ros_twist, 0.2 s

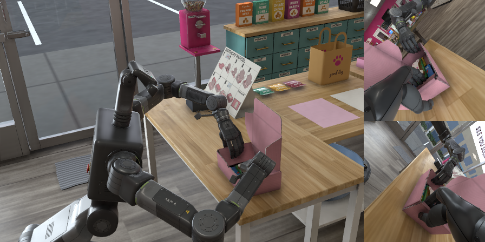R 543 -112 819, 23 21 -95, -21 96 16, 4, tips 15 36 124, 21 54 126, 5 55 125, -12 56 121, -27 57 108. L 520 126 820, 12 -5 -99, -19 98 -7, 51, tips 15 -15 124, 21 -82 125, 4 -80 126, -12 -80 122, -28 -81 109. Base. Camera 152 -1347 1738, 10 89 -45, 99 -14 -5

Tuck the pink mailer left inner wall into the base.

right_twist: {linear: {x: 0.000, y: 0.000, z: 0.000}, angular: {x: 0.00, y: 0.00, z: 0.00}}
right_gripper: {position: 0.000}
right_thumb: {thumb_x: 0.000, thumb_y: 0.000, thumb_z: 0.000}
right_index: {index_x: 0.000, index_y: 0.000, index_z: 0.000}
right_middle: {middle_x: 0.000, middle_y: 0.000, middle_z: 0.000}
right_ring: {ring_x: 0.000, ring_y: 0.000, ring_z: 0.000}
right_little: {little_x: 0.000, little_y: 0.000, little_z: 0.000}
left_twist: {linear: {x: 0.000, y: -0.001, z: -0.015}, angular: {x: 0.00, y: 0.00, z: 0.00}}
left_gripper: {position: 0.048}
left_thumb: {thumb_x: 0.000, thumb_y: 0.006, thumb_z: 0.000}
left_index: {index_x: 0.000, index_y: 0.013, index_z: 0.000}
left_middle: {middle_x: 0.000, middle_y: -0.022, middle_z: -0.002}
left_ring: {ring_x: 0.000, ring_y: 0.000, ring_z: 0.000}
left_little: {little_x: 0.000, little_y: 0.000, little_z: 0.000}
cmd_vel: {linear: {x: 0.000, y: 0.000}, angular: {z: 0.00}}
